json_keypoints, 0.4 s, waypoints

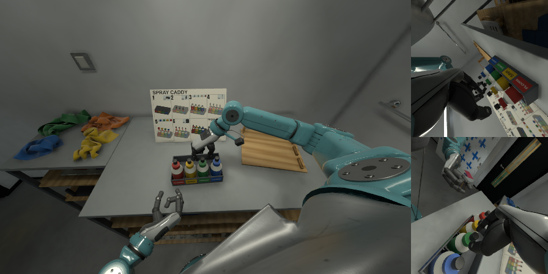R 410 -217 159, 0 0 -100, 36 93 0, 16, tips 15 25 124, 16 69 126, 6 44 74. L 352 -48 142, 91 -40 -9, 40 92 0, 23, tips 15 -20 124, 15 -74 125, 6 -44 74. Base. Head -32 45. Camera 115 -44 616, 60 -38 -70, -54 -84 0
{"right": {"points": [409.4, -217.0, 279.1, 403.0, -233.9, 159.1, 416.1, -200.3, 159.1], "thumb": [15.0, 25.1, 124.3], "index": [15.5, 68.8, 125.7], "middle": [6.2, 43.6, 74.0]}, "left": {"points": [242.2, 0.2, 153.1, 360.4, -27.7, 142.3, 343.1, -67.4, 142.3], "thumb": [14.8, -20.2, 124.2], "index": [15.0, -73.6, 125.1], "middle": [6.3, -43.5, 74.0]}, "base": [0.0, 0.0, 0.000], "head": [-0.565, 0.781]}

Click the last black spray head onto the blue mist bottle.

{"right": {"points": [409.2, -216.8, 274.9, 404.1, -230.5, 154.9, 414.6, -203.5, 154.9], "thumb": [15.0, 30.1, 124.3], "index": [15.5, 62.7, 125.7], "middle": [6.2, 43.7, 74.1]}, "left": {"points": [242.3, 0.1, 153.1, 360.5, -27.8, 142.4, 343.2, -67.4, 142.3], "thumb": [14.6, -20.3, 124.4], "index": [15.3, -72.6, 125.1], "middle": [6.3, -43.6, 74.3]}, "base": [0.1, 0.0, 0.000], "head": [-0.568, 0.779]}
